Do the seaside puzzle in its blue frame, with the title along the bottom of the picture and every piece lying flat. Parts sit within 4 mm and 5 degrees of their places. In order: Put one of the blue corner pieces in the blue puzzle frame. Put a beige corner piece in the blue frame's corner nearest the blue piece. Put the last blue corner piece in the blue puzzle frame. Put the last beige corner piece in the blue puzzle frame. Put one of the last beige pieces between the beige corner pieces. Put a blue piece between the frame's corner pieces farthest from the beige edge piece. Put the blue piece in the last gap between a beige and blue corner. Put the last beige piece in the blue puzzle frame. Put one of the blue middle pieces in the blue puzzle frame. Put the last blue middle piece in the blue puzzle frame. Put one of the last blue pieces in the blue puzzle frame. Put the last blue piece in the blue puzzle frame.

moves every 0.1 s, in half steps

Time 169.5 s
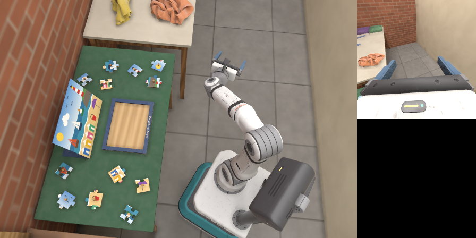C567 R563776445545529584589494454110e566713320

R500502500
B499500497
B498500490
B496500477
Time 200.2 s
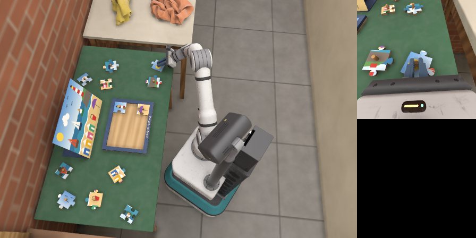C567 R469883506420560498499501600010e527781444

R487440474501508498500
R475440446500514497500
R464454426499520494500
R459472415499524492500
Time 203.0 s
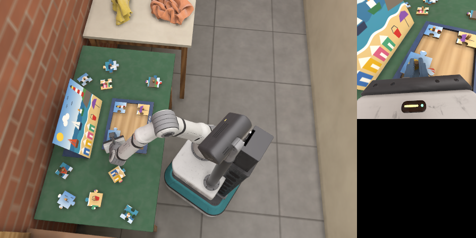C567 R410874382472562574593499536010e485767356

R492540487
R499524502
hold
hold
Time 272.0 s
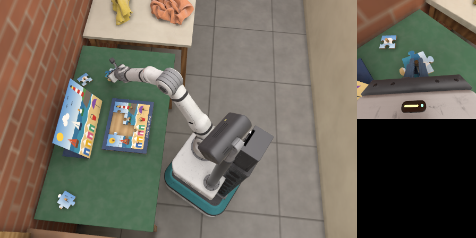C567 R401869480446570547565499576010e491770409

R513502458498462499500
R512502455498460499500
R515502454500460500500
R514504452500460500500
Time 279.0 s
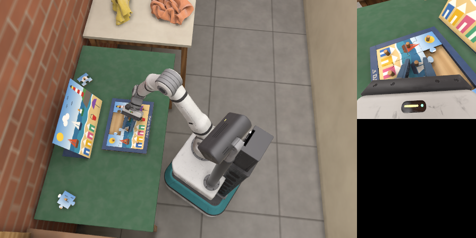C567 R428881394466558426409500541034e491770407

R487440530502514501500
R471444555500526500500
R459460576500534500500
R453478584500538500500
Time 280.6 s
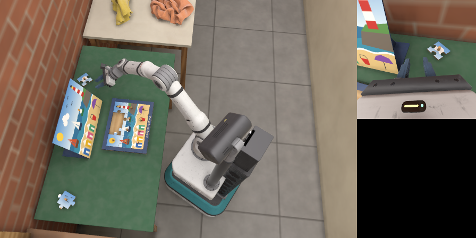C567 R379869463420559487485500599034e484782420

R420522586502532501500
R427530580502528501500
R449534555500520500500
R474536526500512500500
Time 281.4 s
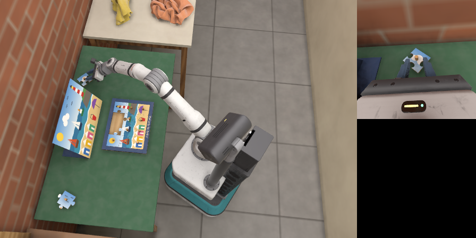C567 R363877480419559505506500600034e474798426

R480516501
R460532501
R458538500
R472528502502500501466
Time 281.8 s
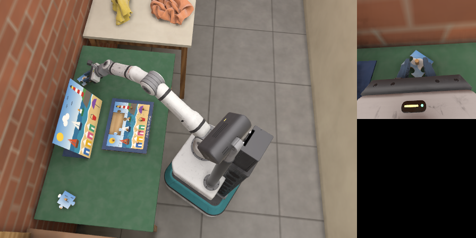C567 R356883480419559505506500600034e470805427

R484516501
R492514501
R497506500
hold
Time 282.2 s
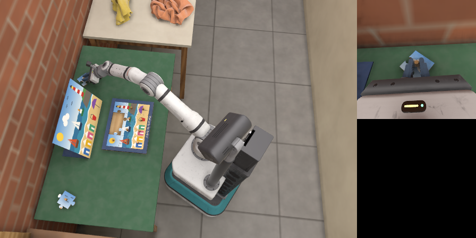C567 R354885480419558505506499600012e468808427

hold
hold
hold
hold
R501480498
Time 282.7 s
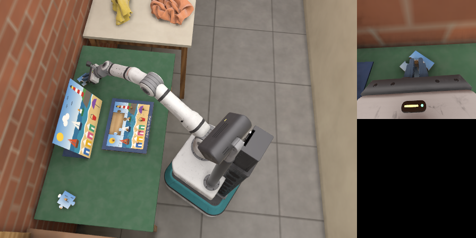C567 R354885480419558505506499600010e468808427

R506456499
R532438493500496500500
R561438486500492500500
R584448478498488499500
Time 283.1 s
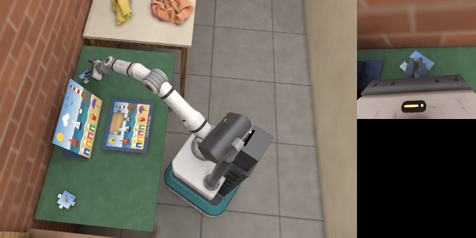C567 R363872478419558502502499600010e473797425

R594466471498486499500
R596482460500482500500
R594488449500480500500
R586494436498478499500
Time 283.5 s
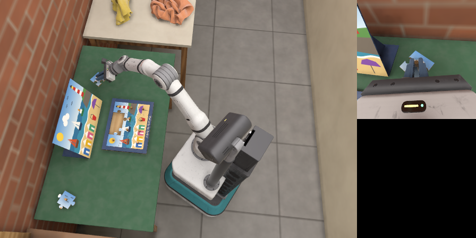C567 R383868469419558492490499599010e486782422

R579496426498478499500
R568500413500476500500
R557502405500476500500
R544504399500476497500
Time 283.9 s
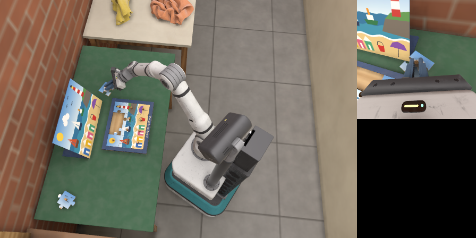C567 R396867451421558479474499597010e494773416

R536502393500476497500
R526502389500476500500
R522504388500476500500
R519508389500476500500
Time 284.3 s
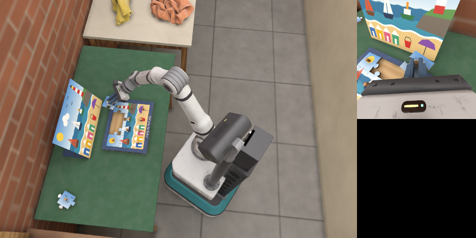C567 R402867428426559467458499591010e496767408

R518508391500476500500
R520510392498478499500
R523516394498478499500
R526528401500480500500
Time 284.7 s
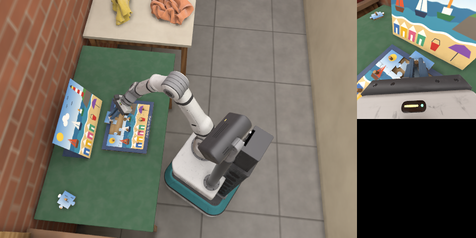C567 R407870405433559455444499583010e497764400

R526542413500482500500
R517548448
R507544483
R501526498
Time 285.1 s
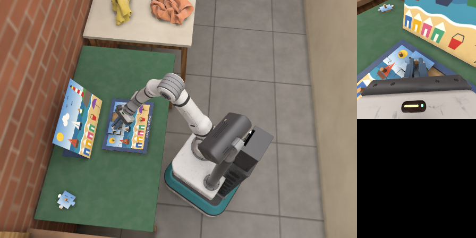C567 R410879396435559451439499579010e492766399

R502510501500498500500
hold
hold
hold
R501504498
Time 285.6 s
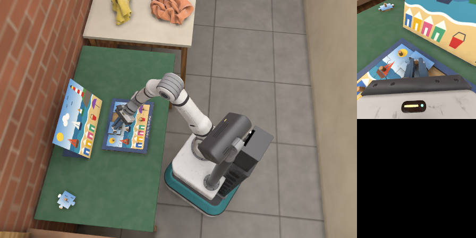C567 R410879396436559451438499579010e492766400

R501510498499502502500
R501512498
R500514500
R500514500
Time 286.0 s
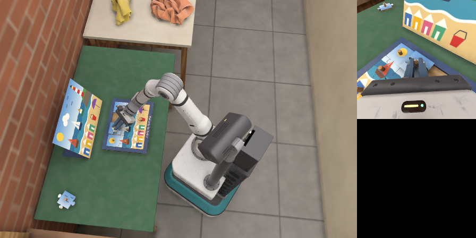C567 R410881396435558451439499579010e490767401

R500514500
R500512500
R500510500
R500508500
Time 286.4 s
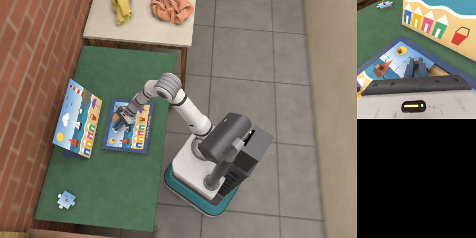C567 R410883396435558451439499579010e489769402

R500502500
hold
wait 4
R500502500500500500524
hold
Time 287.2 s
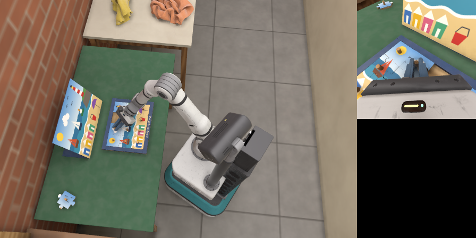C567 R410883396435558451439499579011e489769402

hold
hold
hold
hold
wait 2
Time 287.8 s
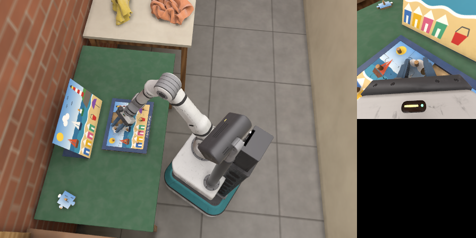C567 R410883396435558451439499579034e489769402

R501478498
R496456495501502498500
R481444472501510498500
R459448447502518497500
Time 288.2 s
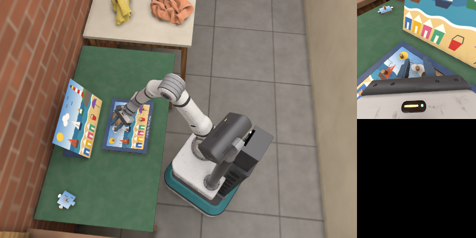C567 R408875394434558453442499581034e494764397

R446462428505526493500
R441476420505530489500
R441488417508530486500
R442494415506530485500
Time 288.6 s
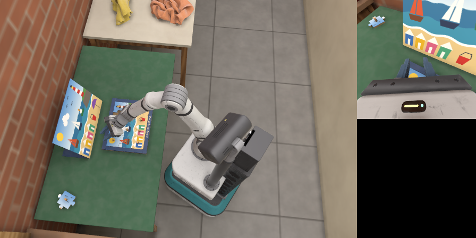C567 R396870377431566469459499591034e496760382

R443496414506532485500
R446496413505532486500
R446498413502532490500
R447500412500534493500
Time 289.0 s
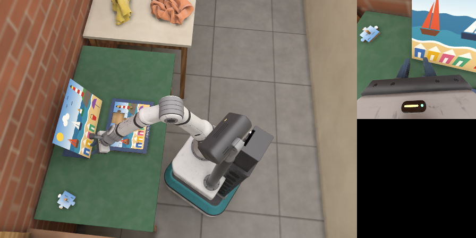C567 R385869358433573488481499598034e492762369

R450500411500534500500
R453498411499534504500
R453496411500534510500
R455498410500534510500
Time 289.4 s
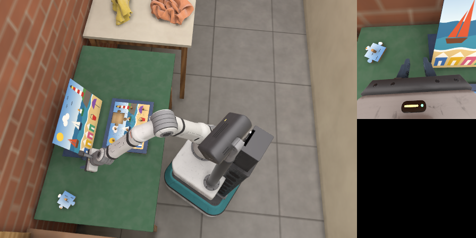C567 R375869339431572505507499600034e485768356

R460500411502532511500
R464502412502532514500
R469504412502534514500
R470504413504534512500
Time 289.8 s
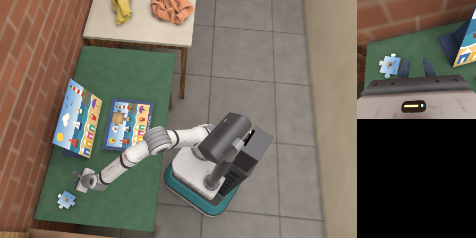C567 R367869320429566524531499595034e478778341

R472506414505534511500
R473512413505534511500
R479522412504534508500
R484532418504532505500
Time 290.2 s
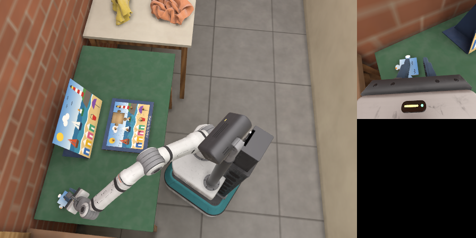C567 R362871302433560544555499584034e470796324

R490536444502522504500
R494536474500510503500
R497520493
R500508497
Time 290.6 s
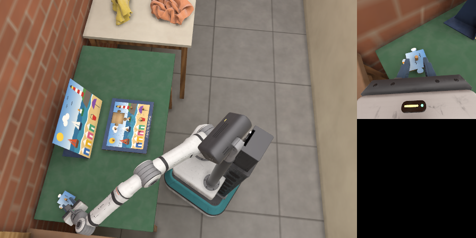C567 R360878294438559551563499577034e467810316

hold
hold
R484518513
R469532527
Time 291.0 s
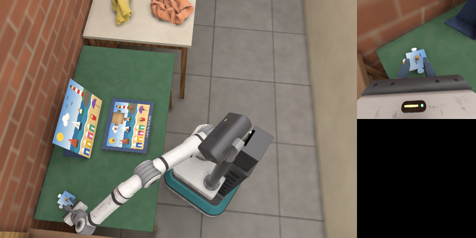C567 R359878294437559551563500578034e466811316

R468536529
R477526518500500500466
R488518511
R494514505
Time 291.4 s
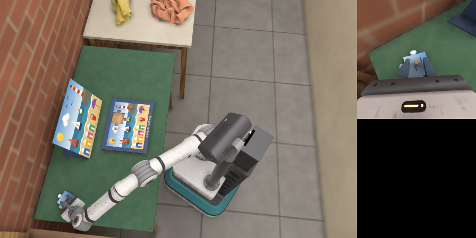C567 R354885299438559551563499578031e462817318

hold
hold
hold
hold
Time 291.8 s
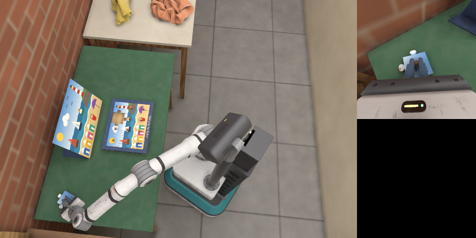C567 R354885299437559551563499578010e462817318

hold
hold
R500478500
R504454505500498500500
R519440525500488500500
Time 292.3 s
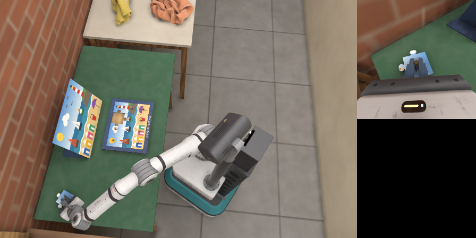C567 R354879300437559550562499579010e463814319

R536440550498476499500
R551452567496468495500
R558472575494466491500
R557488576496464488500
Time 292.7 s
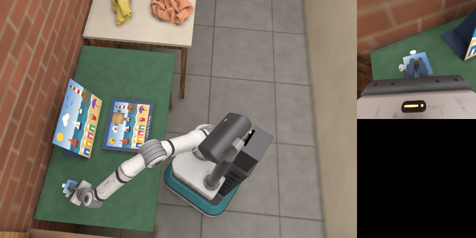C567 R365870314429562532541500591010e473786332

R557494576495464487500
R555496575496464485500
R552498576496464485500
R550500574498464486500
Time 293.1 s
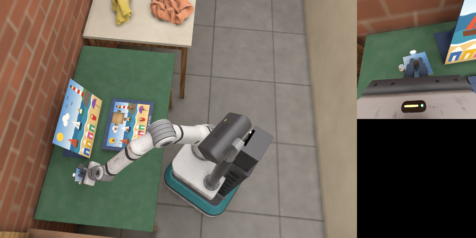C567 R376869330429570511515500599010e484770348

R549500576499464487500
R548502578501462488500
R547502579500462490500
R545504578501462496500
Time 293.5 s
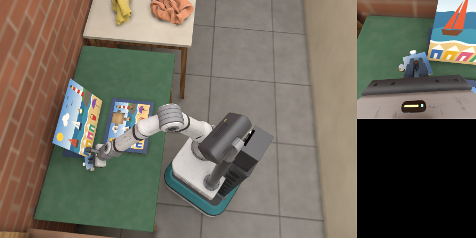C567 R386868347434575492487500599010e492762362

R545502578500462500500
R543504579499462502500
R541504578499462504500
R539504576498462506500
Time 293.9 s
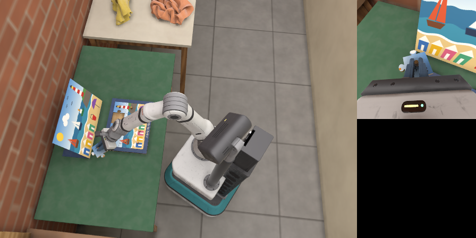C567 R395868364437573473460500592010e497759374

R537504577497462508500
R534504577494462508500
R532504576494462508500
R530504575494462508500
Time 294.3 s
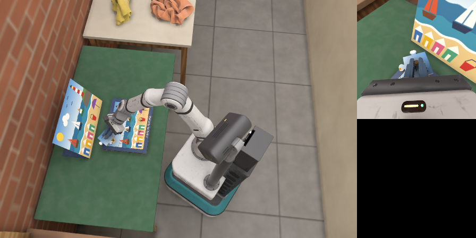C567 R402868380443568453436500577010e496760386

R529504574493462507500
R527506573491462506500
R526508574491462506500
R525510576494462505500
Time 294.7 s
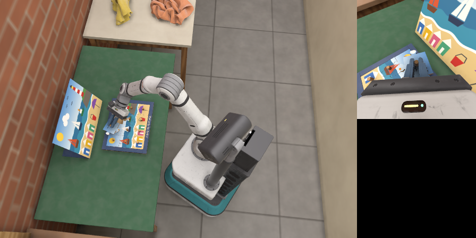C567 R408869396456561435417500556010e491766399

R525512576495462504500
R523520575494462501500
R520532573496462499500
R513542548497476500500
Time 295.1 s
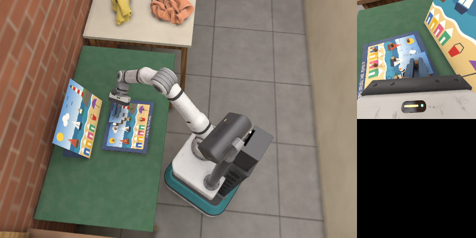C567 R412874412475559423405501531010e484777413

R505544518499490502500
R500528500502498501500
R498512499
hold
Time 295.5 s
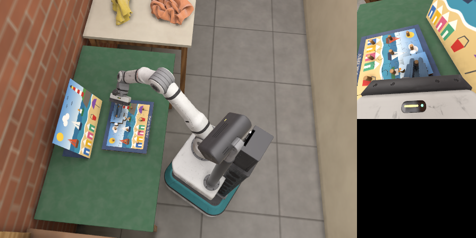C567 R413879413476559422404500529010e482782417

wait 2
R501504498
R503508500500502500500
R503512500
R500514500
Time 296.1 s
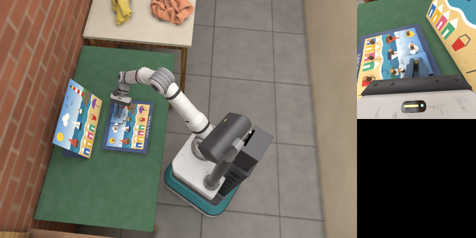C567 R413880413476559423405500530010e482782417

R500514500
R500512500
R500512500
R500512500
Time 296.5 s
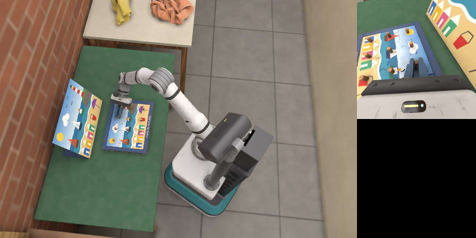C567 R413883413476559423405500530010e481783418

R500508500
R500502500
hold
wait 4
R500502500500500500524
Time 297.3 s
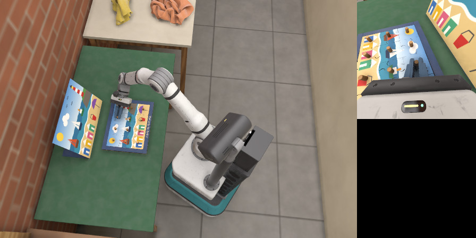C567 R413883413476558423405500530010e480784418

hold
hold
hold
hold
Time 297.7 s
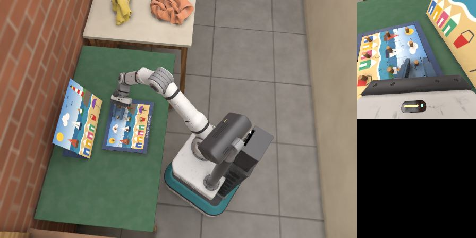C567 R413883413476558423405500530034e480784418

hold
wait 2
R500478500
R500450500500500500525
R502418501
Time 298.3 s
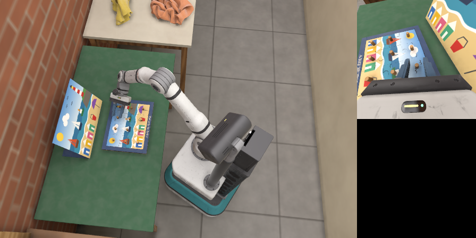C567 R413876413476558423405500530034e482781416

R503402507
R508396520
R513406534
R515438542
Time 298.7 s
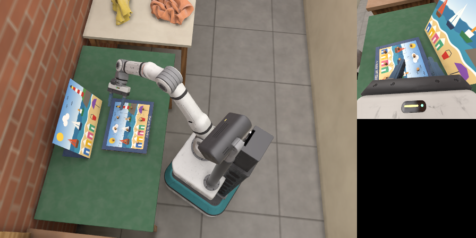C567 R415855418475559423405500530059e490773413

R512472538
R507494525
hold
hold
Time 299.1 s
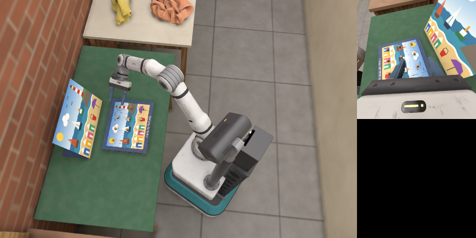C567 R416853422476558423405500530059e492773415

hold
hold
hold
hold
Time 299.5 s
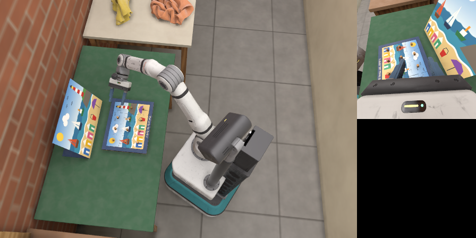C567 R416853422476558423405500530059e492773415

hold
hold
hold
hold
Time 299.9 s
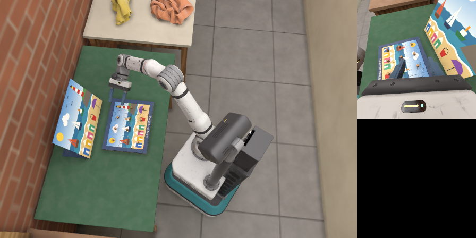C567 R416853422476558423405500530059e492773415

done
